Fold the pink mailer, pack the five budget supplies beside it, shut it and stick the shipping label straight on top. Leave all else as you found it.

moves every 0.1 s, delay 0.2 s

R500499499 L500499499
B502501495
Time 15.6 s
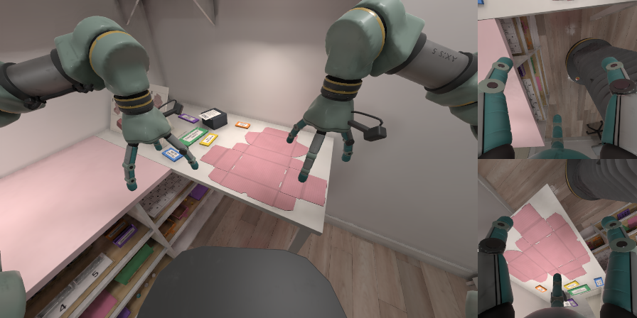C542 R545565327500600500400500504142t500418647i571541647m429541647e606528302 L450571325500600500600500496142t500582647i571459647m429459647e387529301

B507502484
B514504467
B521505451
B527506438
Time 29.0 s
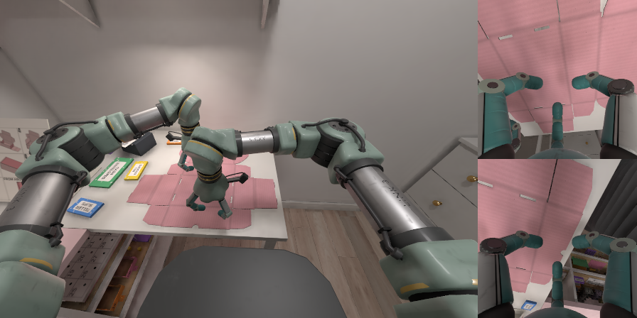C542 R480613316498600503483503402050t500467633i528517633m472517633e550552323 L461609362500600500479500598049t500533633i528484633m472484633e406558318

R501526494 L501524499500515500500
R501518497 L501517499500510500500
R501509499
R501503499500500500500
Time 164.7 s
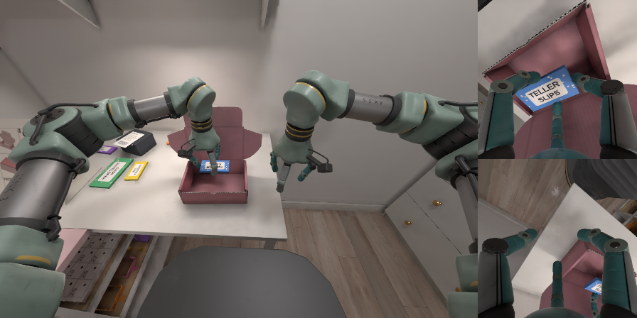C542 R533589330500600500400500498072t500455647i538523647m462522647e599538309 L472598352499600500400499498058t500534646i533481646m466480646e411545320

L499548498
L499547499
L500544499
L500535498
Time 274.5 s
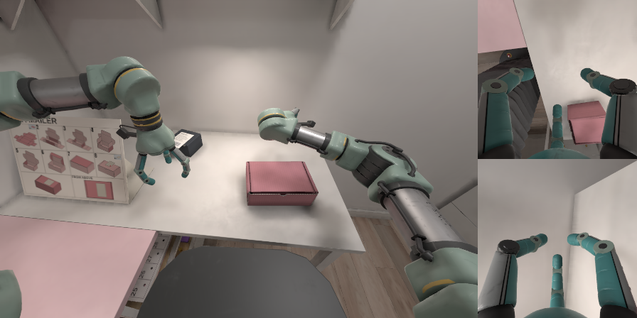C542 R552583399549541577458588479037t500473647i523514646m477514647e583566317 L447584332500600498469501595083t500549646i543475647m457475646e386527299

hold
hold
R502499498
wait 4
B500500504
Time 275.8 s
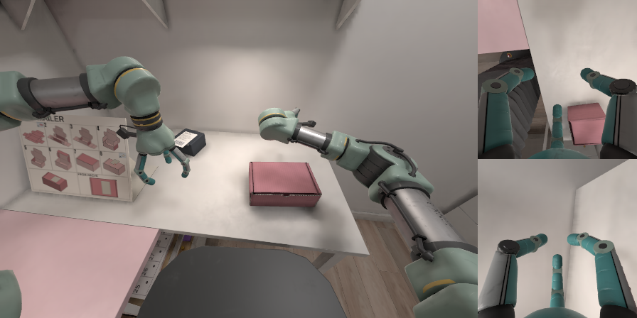C542 R552583398549542577458588479037t500473647i523514646m477514647e583566317 L447584332500600498469501595083t500549646i543475647m457475646e386527299

B500499569
B500499576
B500500580
B500500582
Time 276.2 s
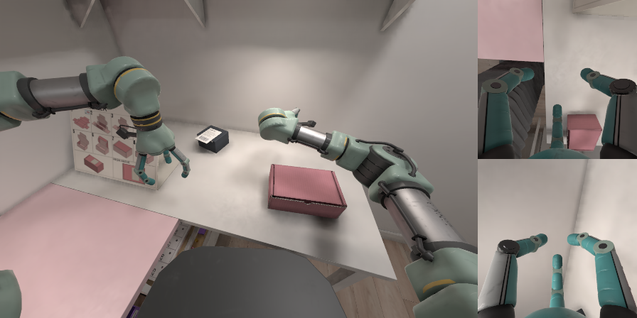C542 R552583398549541577458588479037t500473647i523514646m477514647e583566317 L447584332500600498469501595083t500549646i543475647m457475646e386527299

B500500581
B499499579
B499499574
B500499566
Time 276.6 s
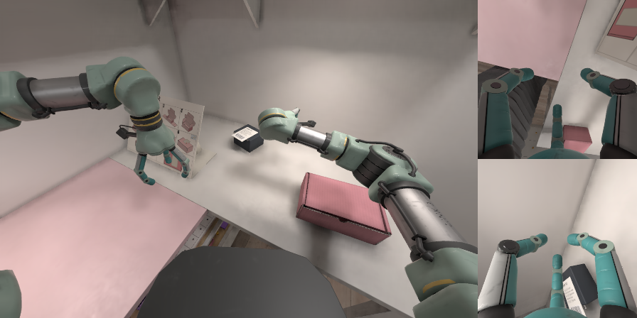C542 R552583398549541577458588479037t500473647i523514646m477514647e583566317 L447584332500600498469501595083t500549646i543475647m457475646e386527299

B500500557
B500500546
B500500534
B500500521
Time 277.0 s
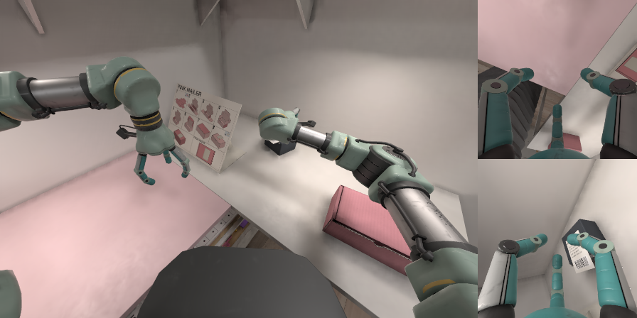C542 R552583398549542577458588479037t500473647i523514646m477514647e582566318 L447584332500600499469501595083t500549646i543475647m457475646e385527298

hold
hold
hold
hold
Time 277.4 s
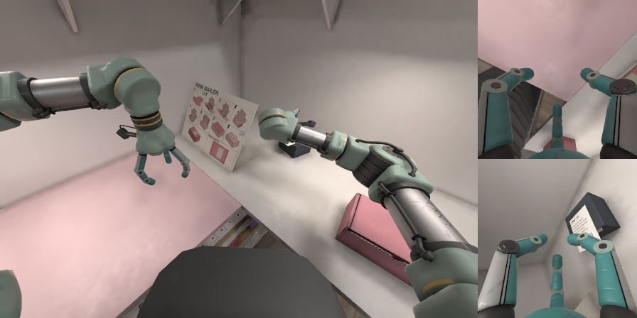C542 R552583398549541577458588479037t500473647i523514646m477514647e583566317 L447584332500600498469501595083t500549646i543475647m457475646e386527299

hold
R493516501
R486534504
R480550506
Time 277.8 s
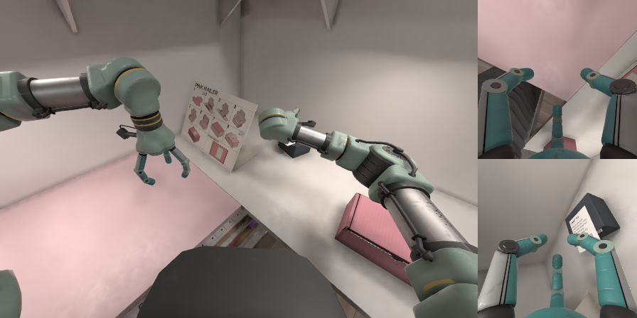C542 R552583398549541577458588479037t500473647i523514646m477514647e583566317 L447584332500600498469501595083t500549646i543475647m457475646e386527299

R480553507
R486550505
R495544503
R506531504
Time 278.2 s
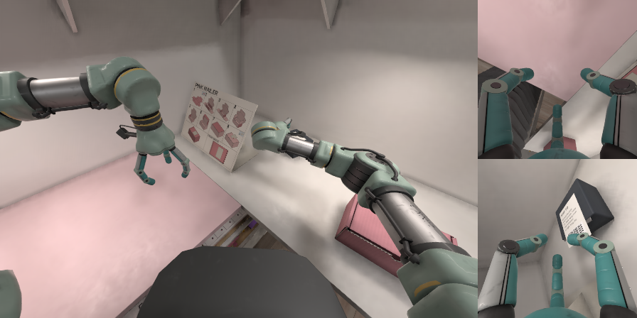C542 R546599401549542577458588479037t500473647i523514646m477514647e576575317 L447584332500600498469501595083t500549646i543475647m457475646e386527299

R514519506
R519508508
R519502507
R514499505
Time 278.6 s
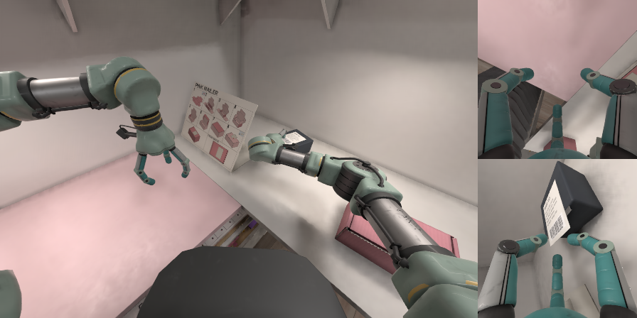C542 R547609403549541577458588479037t500473647i523514646m477514647e575578317 L447584332500600498469501595083t500549646i543475647m457475646e386527299

hold
hold
hold
hold
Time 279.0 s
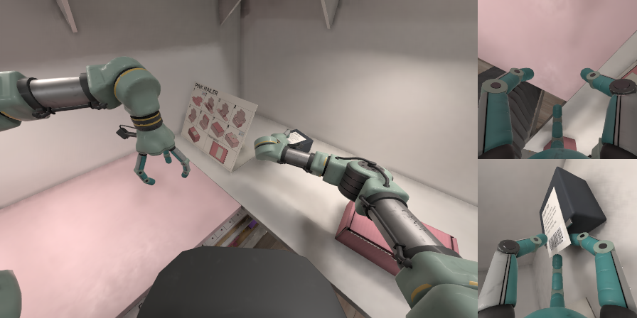C542 R552610405549541577458588479037t500473647i523514646m477514647e578578316 L447584332500600498469501595083t500549646i543475647m457475646e386527299

Rt500505500i496497500m504497500
hold
Rt500505500m504497500
Rt500505500i496498500m505498500
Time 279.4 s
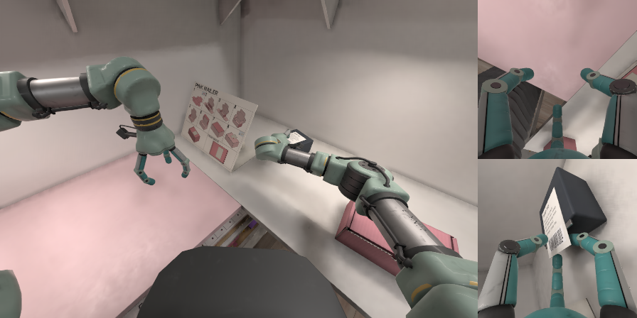C542 R552610405549541577458588479031t500477647i521512647m479512647e578578316 L447584332500600498469501595083t500549646i543475647m457475646e386527299

Rt500505500i496498500m504498500
Rt500505500i496498500m505498500
Rt500505500i496498500m504497500
Rt500505500i496498500m504497500
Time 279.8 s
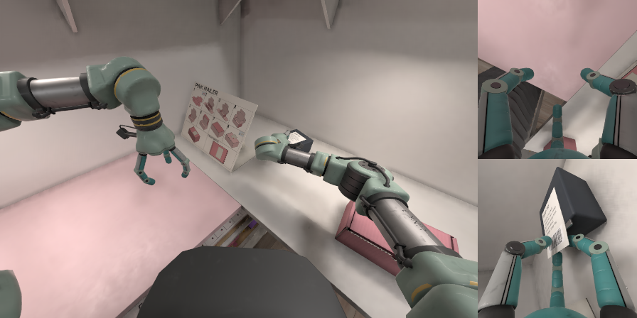C542 R552610405549541577458588479022t500482647i517510647m483510647e578578316 L447584332500600498469501595083t500549646i543475647m457475646e386527299

Rt500505500i496498500m505497500
Rt500505500i496497500m505497500
Rt500505500i496497500m505497500
Rt500501500i496497500m505497500
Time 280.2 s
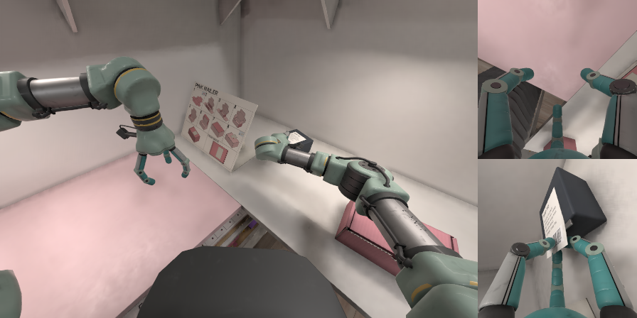C542 R552610405549541577458588479011t500488647i513508647m488507647e578578316 L447584332500600498469501595083t500549646i543475647m457475646e386527299

Ri495498500m506496500
Rt500499499i495498500m506496499
Ri495497500
Rt500504498i497498497m505496496
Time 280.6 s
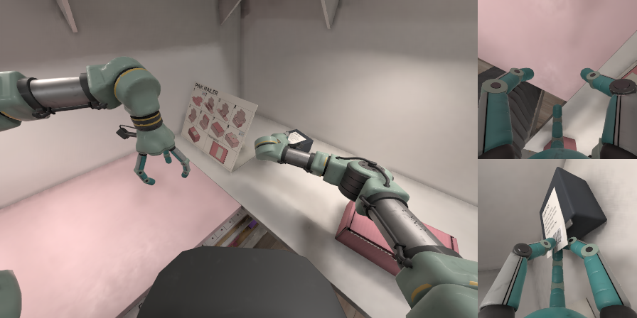C542 R552610405549541577458588479003t500488647i508504647m493505648e578578316 L447584332500600498469501595083t500549646i543475647m457475646e386527299

Rt500510496i491495493m511493492
Rt500514493i486493489m517490488
R501497498t500514493i485492490m518490487
R500490497e500493502
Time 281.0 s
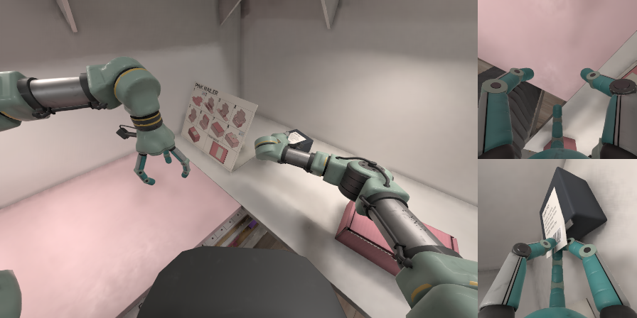C542 R552610405549541577458588479000t500489646i506502645m494503647e578578316 L447584332500600498469501595083t500549646i543475647m457475646e386527299

R499482497m517490488
R497471495
R496462493i486493491
R497454492
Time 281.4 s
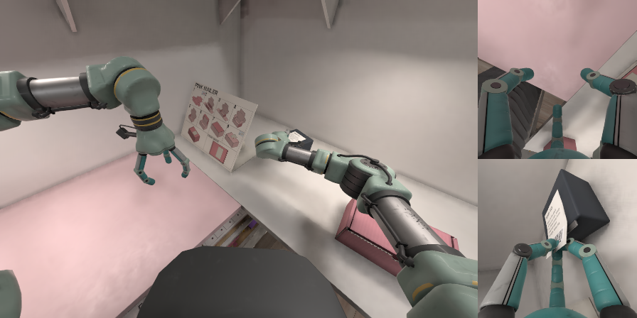C542 R552607405549542577458588479000t500491646i506502645m495503646e578576316 L447584332500600498469501595083t500549646i543475647m457475646e386527299

R498450491
R498451491
R499456490
R500466491
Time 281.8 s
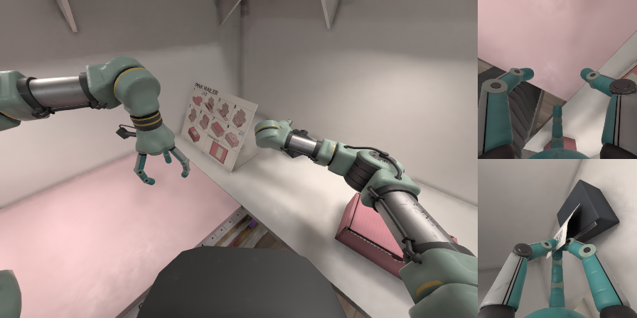C542 R550592403549542577458588479000t500491646i506502645m495503646e580570317 L447584332500600498469501595083t500549646i543475647m457475646e386527299

R501476493e502486501
Re500492501
R501494498
hold
